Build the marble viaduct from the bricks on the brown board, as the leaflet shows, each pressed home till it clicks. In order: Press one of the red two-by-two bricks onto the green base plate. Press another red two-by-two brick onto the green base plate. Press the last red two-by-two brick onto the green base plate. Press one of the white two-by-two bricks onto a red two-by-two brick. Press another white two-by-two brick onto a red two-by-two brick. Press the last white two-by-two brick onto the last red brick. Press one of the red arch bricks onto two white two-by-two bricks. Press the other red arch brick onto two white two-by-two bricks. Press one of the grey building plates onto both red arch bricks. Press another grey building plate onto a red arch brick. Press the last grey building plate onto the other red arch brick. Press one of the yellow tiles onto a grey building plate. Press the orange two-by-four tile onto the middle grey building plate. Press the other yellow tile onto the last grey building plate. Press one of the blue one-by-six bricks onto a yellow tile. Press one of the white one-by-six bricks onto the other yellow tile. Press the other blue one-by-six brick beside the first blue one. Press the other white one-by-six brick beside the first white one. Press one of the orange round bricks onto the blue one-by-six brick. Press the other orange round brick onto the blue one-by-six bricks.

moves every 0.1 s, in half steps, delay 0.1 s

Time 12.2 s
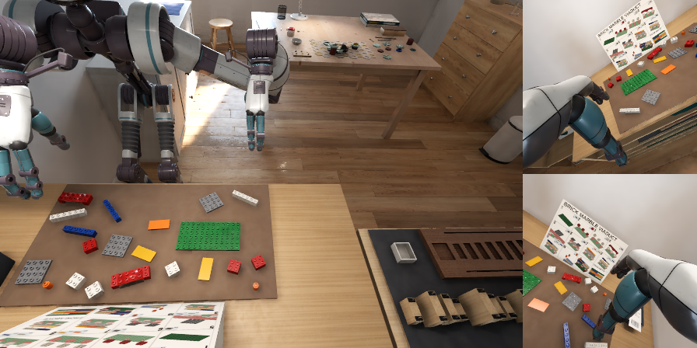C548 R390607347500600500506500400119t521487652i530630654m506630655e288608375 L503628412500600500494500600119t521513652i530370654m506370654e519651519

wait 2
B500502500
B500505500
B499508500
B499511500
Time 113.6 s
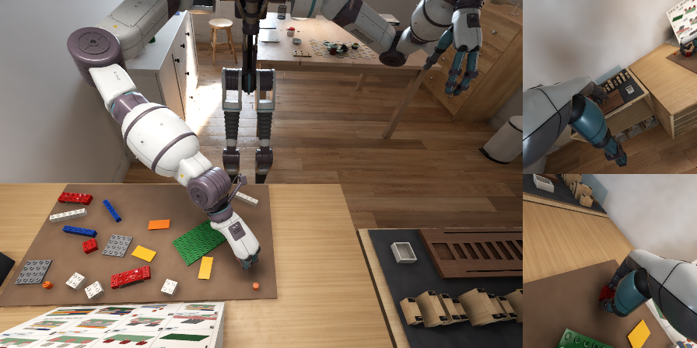C548 R498678329500600501561501421009t521537654i523578655m509554590e401579416 L639584430500600500494500600119t521513652i530370654m506370654e656606537

R459464524m500500496
R427476544500498500500t501509498m500500496e422474532
R410488554m500500496e409478544
R408492554502498500500e412482550
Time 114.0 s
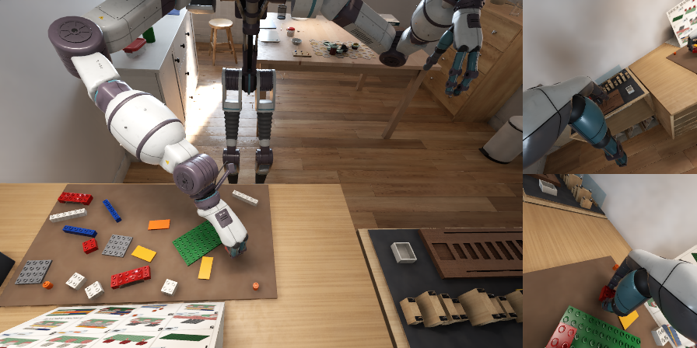C548 R487671335500600500562500421010t521536654i523579656m509554586e390574420 L639584430500600500494500600119t521513652i530370654m506370654e656606537

R420498549m500501497e425486546
R435500541502498500500e441488540
R455510528e461496527
R472516518
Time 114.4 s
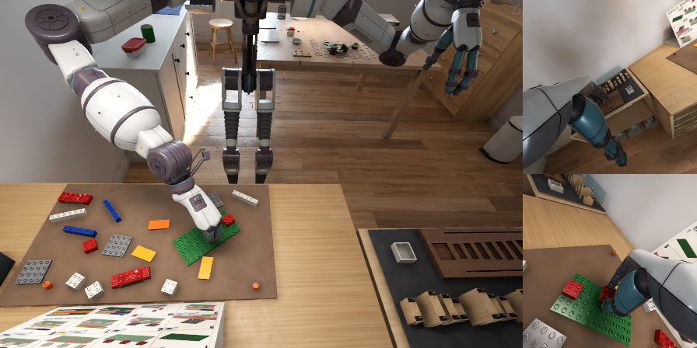C548 R471671345500600500563500422013t520535654i523580656m509555582e374572430 L639583430500600500494500600119t521513652i530370654m506370654e656606537

R485518510
R494510501
R500506500
R502506502
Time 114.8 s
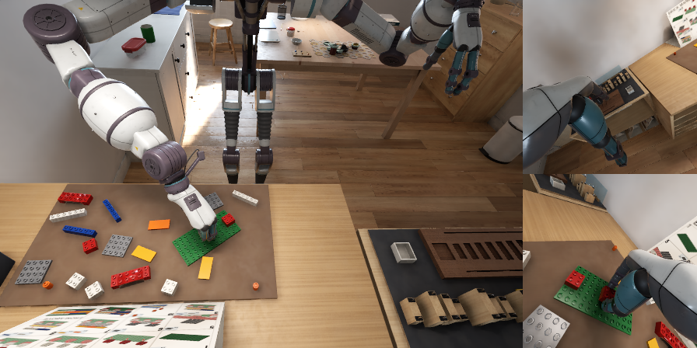C548 R469674346500600500563500422013t520534654i523581656m509555582e371572432 L639583430500600500494500600119t521513652i530370654m506370654e656606537

hold
R500502500
hold
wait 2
R502502502499504496500
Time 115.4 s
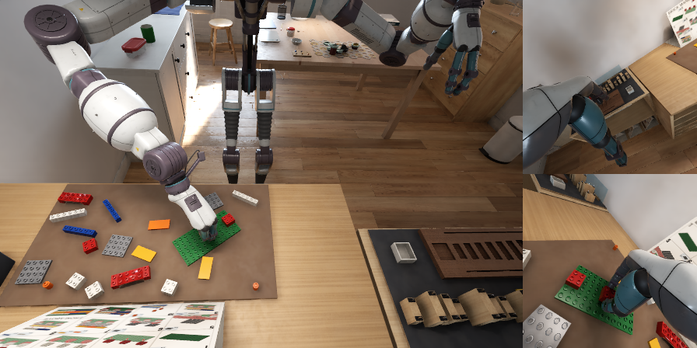C548 R469674347500600501563500422013t520534654i523581656m509555582e371573432 L639583430500600500494500600119t521513652i530370654m506370654e656606537

R502504504497506492500
R501506504497506494500
hold
R500504498
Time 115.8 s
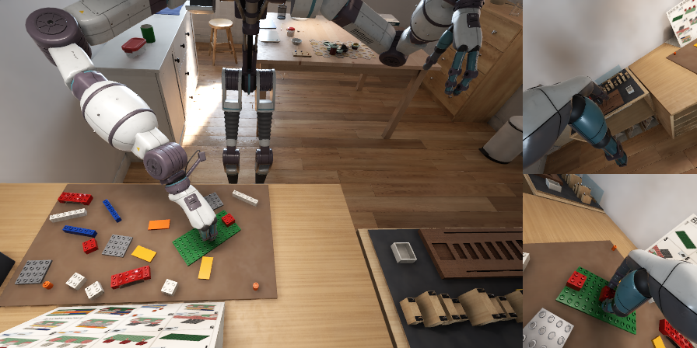C548 R469675347503600499560497420013t520534654i523581656m509555582e370575434 L639583430500600500494500600119t521513652i530370654m506370654e656606537

R500506500
R500506500t503511498i502489497
R500506500
Rt502509498
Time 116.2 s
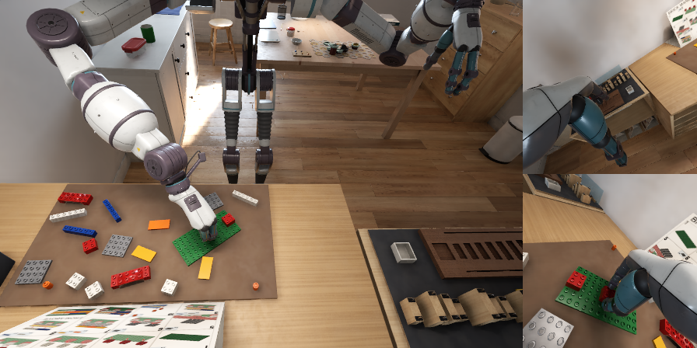C548 R469675347503600499560497420010t521536654i524577656m509555582e370575434 L639583430500600500494500600119t521513652i530370654m506370654e656606537

hold
hold
hold
hold
